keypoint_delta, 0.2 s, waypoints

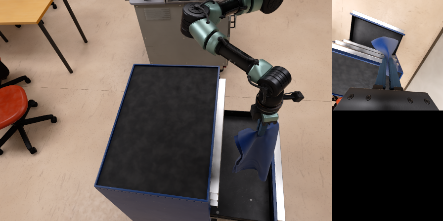R 193 776 430, 0 100 0, 7 0 -100, 6. Camera 1971, -12 82 57, 99 15 0

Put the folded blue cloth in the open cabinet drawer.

R499593471500501493495500502
